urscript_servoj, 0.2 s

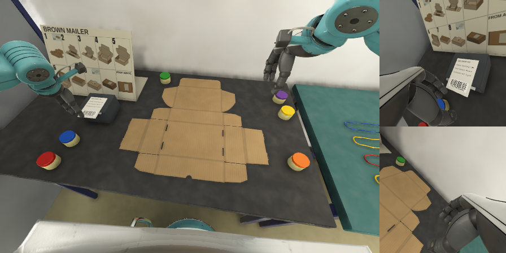R joints 90 47 -65 117 64 -96 63, 493 -196 1101, -8 0 -100, 100 -2 -8, 50, tips 15 14 125, 21 79 126, 4 79 125. L joints 102 72 -105 108 63 -83 98, 466 424 963, -12 -17 -98, -52 -83 21, 39, tips 15 -19 125, 21 -73 125, 4 -73 125. Torso joints 321. Base. Head 4 54. Camera 136 5 1367, 58 4 -81, 7 -100 0
servoj([1.5727, 0.8264, -1.1416, 2.0400, 1.1237, -1.6840, 1.1040]) # right
rq_move(122) # right
set_thumb([0.015, 0.014, 0.125]) # right
set_index([0.021, 0.079, 0.126]) # right
set_middle([0.004, 0.079, 0.125]) # right
servoj([1.7769, 1.2486, -1.8308, 1.8807, 1.1062, -1.4480, 1.7043]) # left
rq_move(153) # left
set_thumb([0.015, -0.019, 0.125]) # left
set_index([0.021, -0.073, 0.125]) # left
set_middle([0.004, -0.073, 0.125]) # left
set_torso([0.321])
set_base([0.000, 0.000, 0.0000])
set_head([0.0666, 0.9452])

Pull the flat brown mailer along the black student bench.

servoj([1.5117, 0.8379, -1.1644, 2.0168, 1.0812, -1.6330, 1.0908]) # right
rq_move(140) # right
set_thumb([0.016, 0.022, 0.123]) # right
set_index([0.021, 0.073, 0.125]) # right
set_middle([0.004, 0.077, 0.125]) # right
servoj([1.7555, 1.1954, -1.8202, 1.8760, 1.1019, -1.3877, 1.6112]) # left
rq_move(173) # left
set_thumb([0.015, -0.023, 0.124]) # left
set_index([0.021, -0.070, 0.125]) # left
set_middle([0.004, -0.071, 0.125]) # left
